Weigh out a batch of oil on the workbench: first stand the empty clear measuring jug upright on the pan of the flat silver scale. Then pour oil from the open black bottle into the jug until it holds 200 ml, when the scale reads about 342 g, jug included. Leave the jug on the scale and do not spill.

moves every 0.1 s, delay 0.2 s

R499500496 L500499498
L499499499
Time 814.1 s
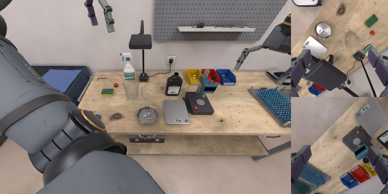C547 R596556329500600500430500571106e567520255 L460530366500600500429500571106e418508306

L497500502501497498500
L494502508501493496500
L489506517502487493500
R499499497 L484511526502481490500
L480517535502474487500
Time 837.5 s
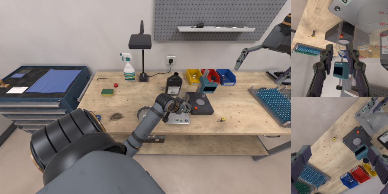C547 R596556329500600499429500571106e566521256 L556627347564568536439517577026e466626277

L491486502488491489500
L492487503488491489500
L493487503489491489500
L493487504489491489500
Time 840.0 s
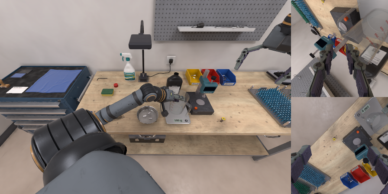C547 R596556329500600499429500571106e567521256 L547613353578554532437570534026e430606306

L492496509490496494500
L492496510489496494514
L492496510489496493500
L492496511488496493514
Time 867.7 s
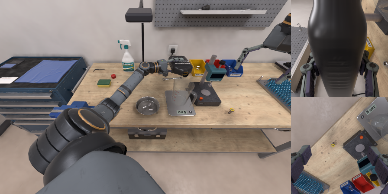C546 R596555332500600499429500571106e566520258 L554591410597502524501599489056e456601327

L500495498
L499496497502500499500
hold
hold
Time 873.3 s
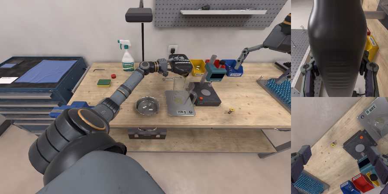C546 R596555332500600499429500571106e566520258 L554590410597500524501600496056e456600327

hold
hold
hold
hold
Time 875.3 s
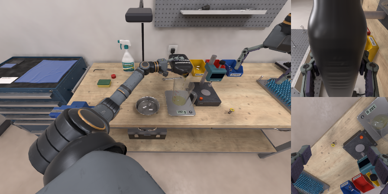C546 R596555332500600499429500571106e566520258 L554590410597500524501600496056e456600327

L500497497501500500500
hold
L499497496
hold
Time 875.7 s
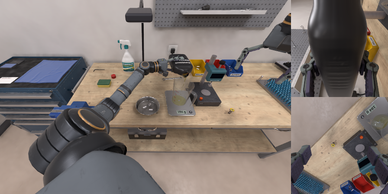C546 R596555332500600499429500571106e566520258 L554590410597500524501600496056e456601327

L499497497
hold
hold
hold
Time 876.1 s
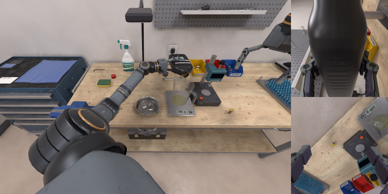C546 R595555332500600499429500571106e566520258 L554589409597500524501600497056e456601327

L500497498
hold
L500497498501500500500
L500497498
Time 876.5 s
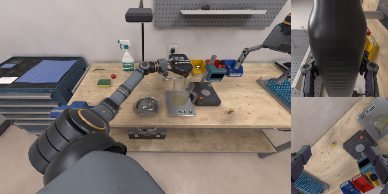C546 R596555332500600499429500571106e566520258 L554589410597500524501600497056e456601327

hold
hold
hold
hold
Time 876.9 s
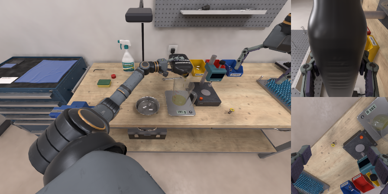C546 R596555332500600499429500571106e566520258 L554589410597500524501600497056e456601327

hold
hold
L500496497501500499500
hold
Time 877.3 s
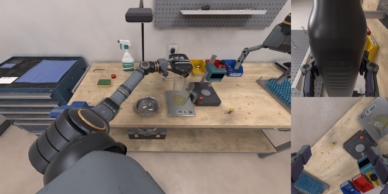C546 R596555332500600499429500571106e566520258 L554589410597500524501600497056e456601327

hold
hold
hold
hold
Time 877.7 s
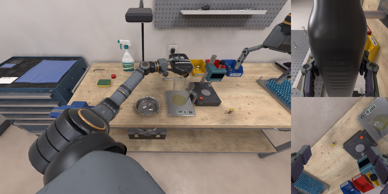C546 R596555332500600499429500571106e566520258 L554589410597499524501600498056e456601327

hold
L500497497501500500500
hold
hold
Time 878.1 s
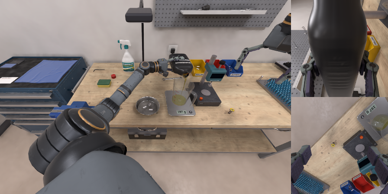C546 R596555332500600499429500571106e566520258 L554589410597499524501600498056e456601327

L499497498
hold
hold
hold
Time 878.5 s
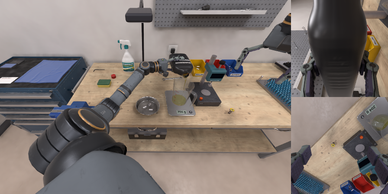C546 R596555332500600499429500571106e566520258 L554589409597499524501600499056e456601327

hold
hold
L500497498
hold
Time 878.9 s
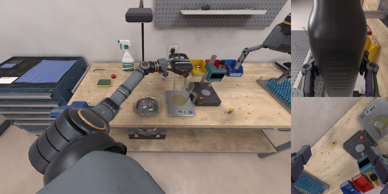C546 R596555332500600499429500571106e566520258 L554589410597499524501600499056e456601327

hold
hold
L499497497501500500500
hold
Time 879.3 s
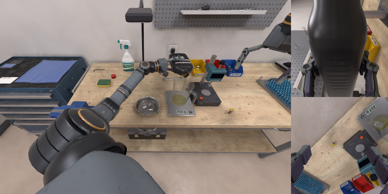C546 R596555332500600499429500571106e566520258 L554589410597499524501600499056e456601327

hold
hold
hold
hold
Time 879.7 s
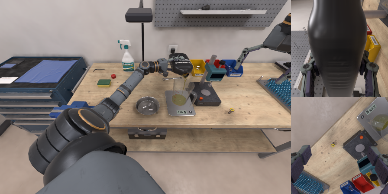C546 R595555332500600499429500571106e566520258 L554589409597499524501600500056e456601327

hold
L500497498
hold
hold
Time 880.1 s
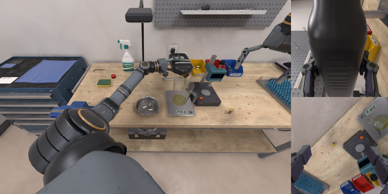C546 R596555332500600499429500571106e566520258 L554589409597499524501600500056e456601327

L500497498
hold
hold
hold
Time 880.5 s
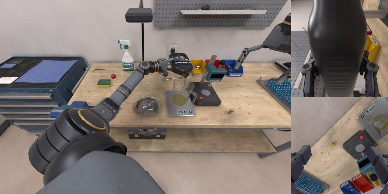C546 R596555332500600499429500571106e566520258 L554589410597499524501600500056e456600327

hold
hold
hold
L499497498501500500500
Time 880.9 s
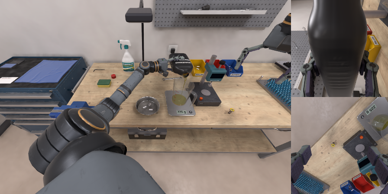C546 R596555332500600499429500571106e566520258 L554589410597499524501600500056e456600327

hold
hold
hold
hold
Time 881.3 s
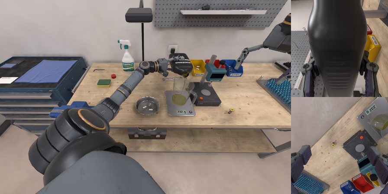C546 R596555332500600499429500571106e566520258 L554589410597499524501600500056e456600327

hold
hold
hold
hold
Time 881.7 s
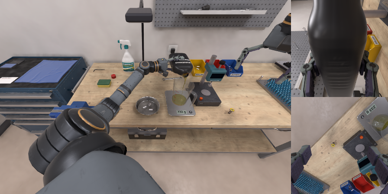C546 R596555332500600499429500571106e566520258 L554589410597499524501600500056e456600327

hold
hold
L500498498
hold
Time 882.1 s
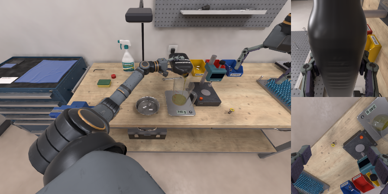C546 R596555332500600499429500571106e566520258 L554588410597499524501600500056e456600327

hold
hold
hold
hold
